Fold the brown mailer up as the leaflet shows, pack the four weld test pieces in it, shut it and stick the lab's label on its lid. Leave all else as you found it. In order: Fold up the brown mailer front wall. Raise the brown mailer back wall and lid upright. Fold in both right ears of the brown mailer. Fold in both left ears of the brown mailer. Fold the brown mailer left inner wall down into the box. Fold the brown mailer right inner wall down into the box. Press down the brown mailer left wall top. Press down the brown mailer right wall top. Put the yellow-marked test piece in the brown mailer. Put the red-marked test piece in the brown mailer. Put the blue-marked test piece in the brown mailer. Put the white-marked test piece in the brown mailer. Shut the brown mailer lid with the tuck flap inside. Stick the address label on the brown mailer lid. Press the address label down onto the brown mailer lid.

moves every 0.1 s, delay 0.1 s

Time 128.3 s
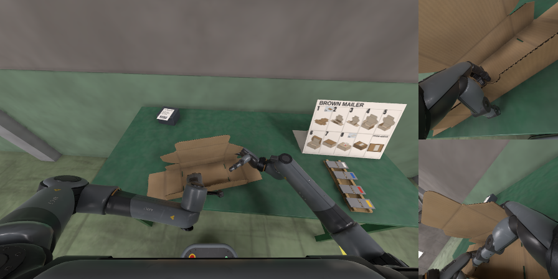C549 R521634336403510480481507598096t517487622i529606624m506607625r482609620e601611239 L488663313501600498520498402067t517495623i527411625m506412625r484411621e404594281 E500549

hold
R497501500r500495502 Lm500493502
R495502496500499499500
R493503492501499498500
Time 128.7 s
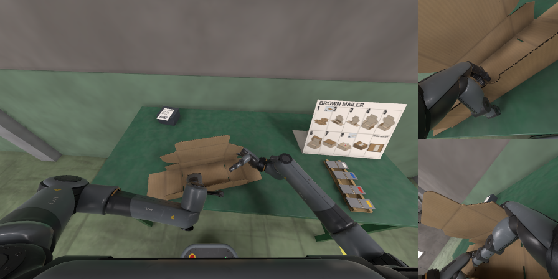C549 R521634336403511480481507598096t517487622i529605624m506607625r482608620e601611239 L488663313501600498520498402067t517495623i527411625m506412625r484411621e404594281 E500549

R491504489502499498500
R490505487501499498500r501494502 Lm500492502
R489506487500498498500r501493502
R490507488500498498500r501491503
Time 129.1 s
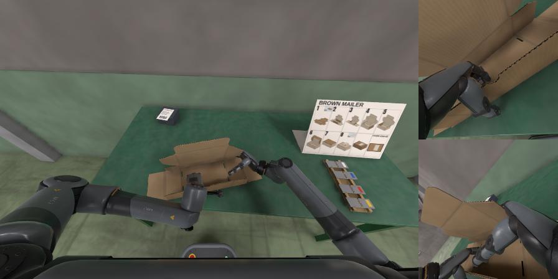C549 R520635332403513482482503598096t517487622i529605624m506607625r482610620e600611235 L487663313500600498520498402068t517495623i527411625m506411625r484411621e404594282 E500549

R490508488499498498500
R489508488499497498500r501490503 L499509500
R489509489498496497500r501489503
R492509491498497497500r501489503 L499508500m500493501
